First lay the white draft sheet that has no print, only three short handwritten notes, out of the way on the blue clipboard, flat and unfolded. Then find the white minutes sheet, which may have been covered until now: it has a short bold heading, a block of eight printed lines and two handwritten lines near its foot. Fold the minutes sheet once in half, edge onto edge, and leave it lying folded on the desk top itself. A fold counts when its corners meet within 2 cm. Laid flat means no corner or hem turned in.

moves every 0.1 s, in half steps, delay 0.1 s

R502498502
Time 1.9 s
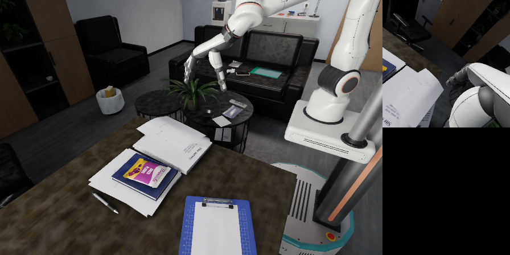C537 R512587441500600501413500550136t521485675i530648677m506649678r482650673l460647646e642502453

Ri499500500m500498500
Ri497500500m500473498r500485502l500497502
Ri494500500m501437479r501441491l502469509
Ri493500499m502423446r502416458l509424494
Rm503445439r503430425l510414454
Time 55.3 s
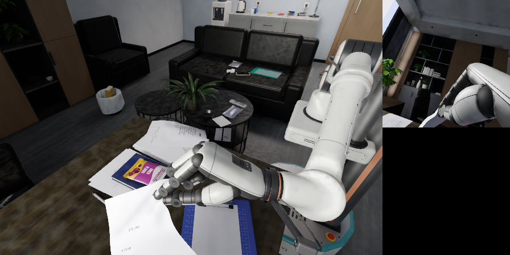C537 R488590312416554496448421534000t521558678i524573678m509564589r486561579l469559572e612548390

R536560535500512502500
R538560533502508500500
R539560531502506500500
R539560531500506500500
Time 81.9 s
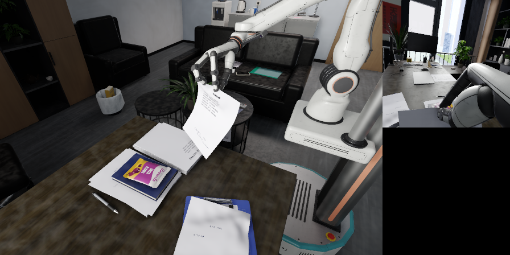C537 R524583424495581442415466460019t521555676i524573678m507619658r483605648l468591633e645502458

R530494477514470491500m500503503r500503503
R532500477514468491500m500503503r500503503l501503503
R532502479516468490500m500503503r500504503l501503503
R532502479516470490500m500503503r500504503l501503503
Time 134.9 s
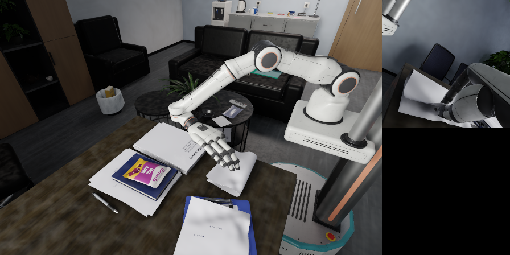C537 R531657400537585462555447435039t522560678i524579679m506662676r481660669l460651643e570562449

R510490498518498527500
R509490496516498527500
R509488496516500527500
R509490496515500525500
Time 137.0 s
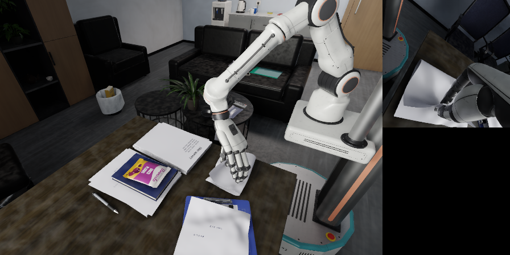C537 R534655398478598501569517429039t522560678i524579679m506662676r481660669l460651643e599522440

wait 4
R502502500
R502506500
R502506502
R500506502
R500506502
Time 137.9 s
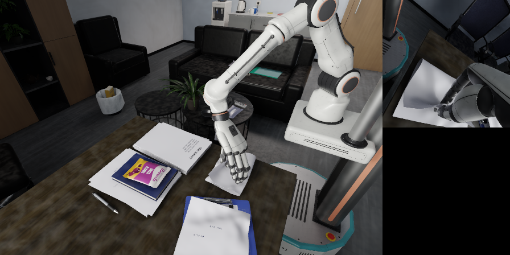C537 R534656398478598501569517429039t522560678i524579679m506662676r481660669l460651643e599523440

R502506500
R502498502m499500501
Rm498500501
hold
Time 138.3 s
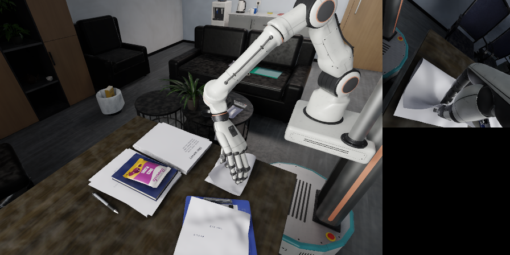C537 R534656398478598501569516429039t522560678i524579679m506662676r481660669l460651643e598523440

hold
Rm501500499
hold
Rm502501498
R502498500m501500500
hold
Rm499500501
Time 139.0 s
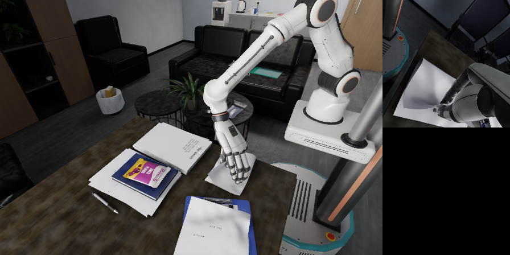C537 R534656398478598501569516429039t522560678i524579679m507662675r481660669l460651643e599523440

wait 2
Rm499500501
hold
Rm498499501
Rt499508496i502493497
R500500502502502500500t499495498i503507501m499500499
Rm501500498
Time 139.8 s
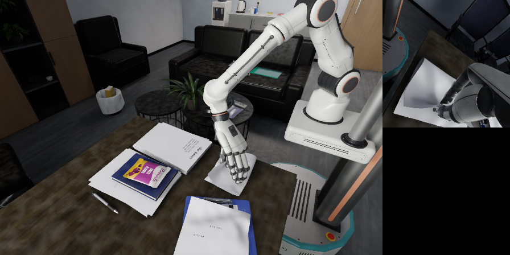C537 R534656398478598501569516429039t522559678i525580679m504661677r481660669l460651643e599523440

Rt498491499i503507501m502500498
Rt497484501i503507500m502500499
Rt497482501i503507500m501500501
Rt496480501i501507500
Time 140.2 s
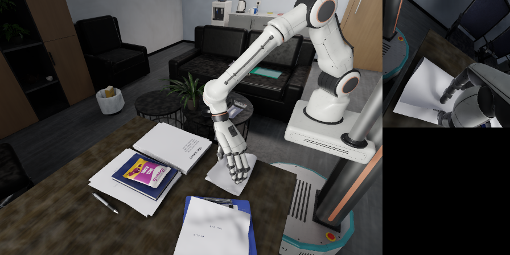C537 R533656399478598502568517429053t520550676i528587679m506661675r481660669l460651643e598523440

Rt496479500i501507499
Rt496479499i500504499m499500501
Rt496481499i500501499m499501501
Rt498488499
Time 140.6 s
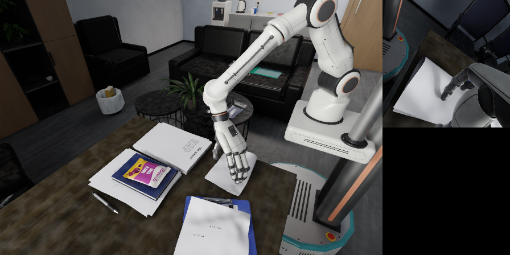C537 R533656399479598502568516429086t514521677i530596678m506661677r481660669l460651643e598523440

R502500500m499501500
Rm499501499
hold
Rm500501498
Rm501500498
R502494502m501500499
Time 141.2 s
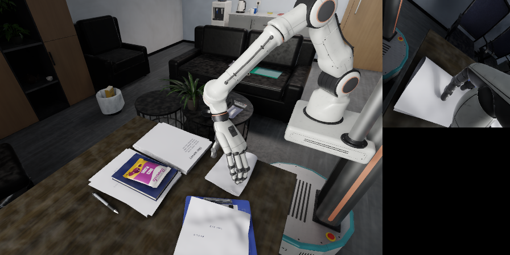C537 R533656398479598502568516429095t513512676i530595678m505662676r481660669l460651643e598523440

R506474507m501500501
R509456514
R515456525
R522468538
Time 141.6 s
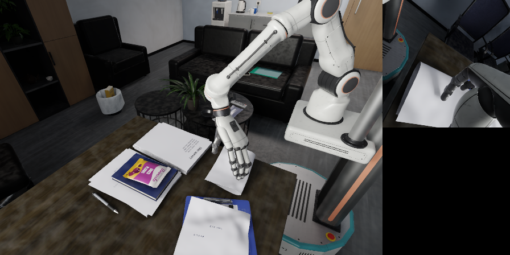C537 R535650400478598502568517429095t513512676i530595678m506662676r481660669l460651643e601520441

R532484555
R538496564
R535504562
R529510553
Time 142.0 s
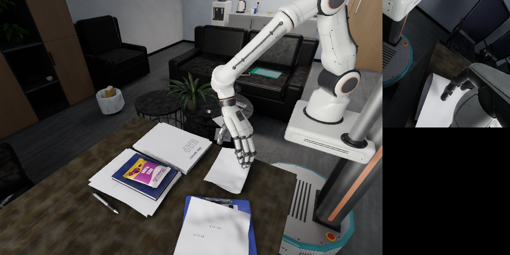C537 R542648412478597501568517429095t513512676i530595678m506662676r481660669l460651643e608515446

R521520534
R514528520
R508528511
R506524507
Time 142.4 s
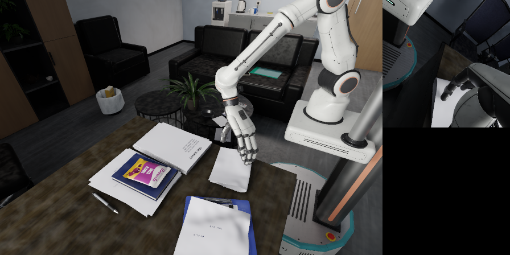C537 R546653419478598502568516429095t513512676i530595678m506662676r481660669l460651643e609514449

R503518505
R503512504
hold
R502500500m500499500
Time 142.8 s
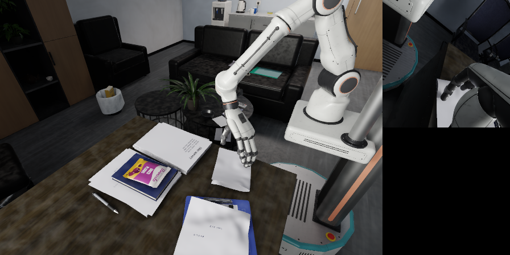C537 R546656419478598502568516429095t513512676i530595678m506662676r481660669l460651643e607515449

Rm499499501
Rm499499501
hold
Rm499499501
hold
R500494502500500502500m499500500
R500474502m499501499
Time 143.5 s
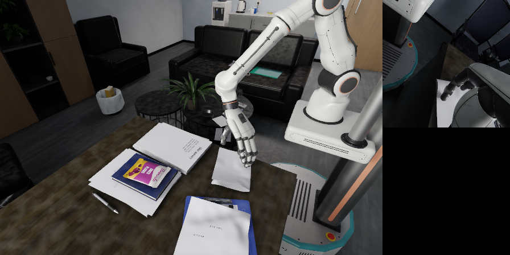C537 R546656419479598501569516429095t513512676i530595678m505661677r481660669l460651643e607516449

R498450500m500501499
R498438502
R493434506m501500500
R486430509
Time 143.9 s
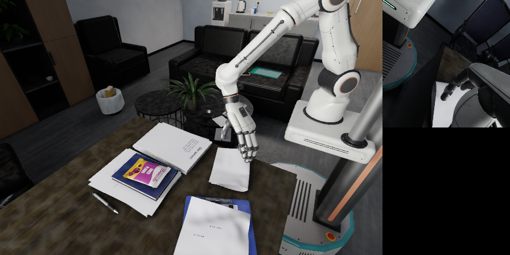C537 R546647420478598502569517429095t513512676i530595678m505662676r481660669l460651643e612512450

R476424513
R467420517
R459416521
R458412523
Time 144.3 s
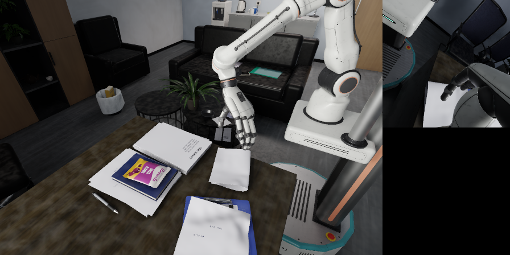C537 R541631422478597501568517429095t513512676i530595678m506662676r481660669l460651643e617510451

R456412523
R456414525
R460422523
R476452513
